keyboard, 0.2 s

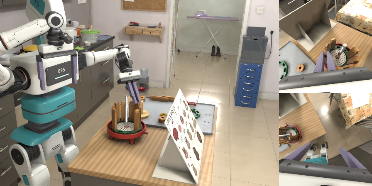R -323 419 1199, 0 100 0, -77 0 -63, 128. L 0 619 1508, 33 79 -52, -85 0 -53, 11. Base. Camera 1679, 1 35 94, 100 -2 0

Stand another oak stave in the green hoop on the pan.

L> f4 x11
